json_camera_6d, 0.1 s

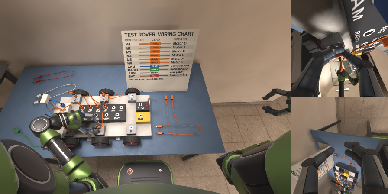R 548 27 631, -20 10 98, 7 99 -8, 24, tips 0 -22 145, 12 20 147, -12 20 146. L -258 155 743, 71 40 57, 36 -91 19, 1, tips 0 12 145, 12 3 142, -12 -15 147. Base. Head -1 60. Camera 1647, 0 -50 -87
{"right": {"position": [0.548, 0.027, 0.631], "rotation": [0.978, -0.050, 0.203, 0.069, 0.994, -0.085], "gripper": 0.024, "thumb": [0.000, -0.022, 0.145], "index": [0.012, 0.020, 0.147], "middle": [-0.012, 0.020, 0.146]}, "left": {"position": [-0.258, 0.155, 0.743], "rotation": [-0.600, -0.072, 0.797, 0.360, -0.914, 0.189], "gripper": 0.001, "thumb": [0.000, 0.012, 0.145], "index": [0.012, 0.003, 0.142], "middle": [-0.012, -0.015, 0.147]}, "base": [0.000, 0.000, 0.000], "head": [-0.026, 1.047]}

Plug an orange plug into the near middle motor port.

{"right": {"position": [0.548, 0.028, 0.631], "rotation": [0.978, -0.051, 0.203, 0.069, 0.994, -0.084], "gripper": 0.024, "thumb": [0.000, -0.021, 0.145], "index": [0.012, 0.020, 0.147], "middle": [-0.012, 0.020, 0.146]}, "left": {"position": [-0.259, 0.155, 0.743], "rotation": [-0.600, -0.073, 0.797, 0.360, -0.914, 0.188], "gripper": 0.009, "thumb": [0.000, 0.017, 0.145], "index": [0.012, -0.007, 0.143], "middle": [-0.012, -0.019, 0.146]}, "base": [0.000, 0.000, 0.000], "head": [-0.026, 1.047]}
